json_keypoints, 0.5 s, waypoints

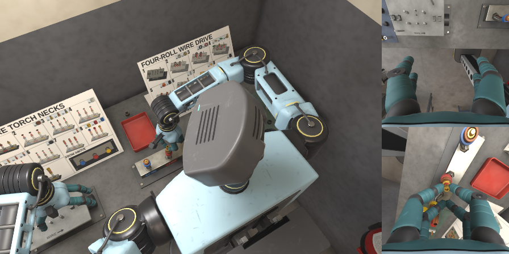R 361 17 162, 0 0 -100, 90 43 0, 5, tips 18 -8 131, 19 13 131, -19 6 130, -19 -4 130. L 244 374 333, 0 0 -100, 0 -100 0, 112, tips 19 66 131, 19 -66 131, -19 -66 131, -19 66 131. Base. Camera -88 165 1079, 45 -23 -86, -49 -87 -2
{"right": {"points": [361.2, 17.7, 282.3, 350.1, 12.0, 162.3, 372.6, 22.7, 162.3], "thumb": [18.5, -8.3, 130.9], "index": [18.6, 12.9, 130.8], "middle": [-18.6, 6.2, 130.5], "ring": [-18.6, -4.5, 130.4]}, "left": {"points": [244.4, 374.3, 452.9, 244.2, 308.3, 333.0, 244.1, 440.0, 332.8], "thumb": [18.6, 66.1, 131.0], "index": [18.6, -66.1, 131.0], "middle": [-18.6, -66.1, 131.0], "ring": [-18.6, 66.1, 131.0]}, "base": [0.0, 0.0, 0.000]}

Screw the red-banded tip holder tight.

{"right": {"points": [348.4, 18.4, 281.7, 338.5, 20.4, 161.7, 357.8, 15.3, 161.7], "thumb": [18.6, 4.8, 124.9], "index": [18.6, -6.5, 121.9], "middle": [-18.6, -10.8, 120.9], "ring": [-18.6, 13.0, 120.6]}, "left": {"points": [244.4, 374.5, 452.7, 244.3, 308.6, 332.8, 244.3, 440.3, 332.7]}, "base": [-0.1, 0.0, 0.000]}
